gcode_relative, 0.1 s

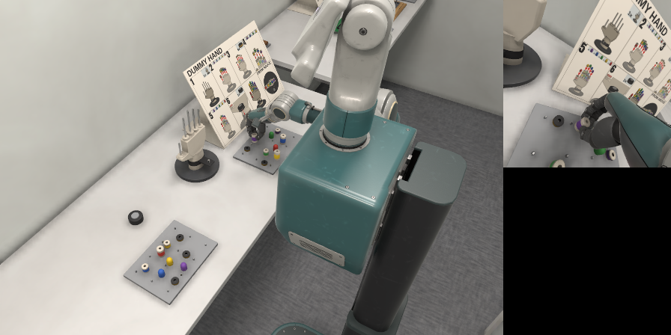R 473 -467 805, 4 -2 -100, 94 -33 5, 11, tips 16 42 123, 22 71 128, 4 65 128, -16 134 108, -36 120 90. Base. Camera -84 523 1809, 35 -60 -71, -86 -50 0

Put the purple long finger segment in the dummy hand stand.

G91 G1 X0.8 Y0.5 Z10.8 A0.0 B0.0 C0.0 S0.0
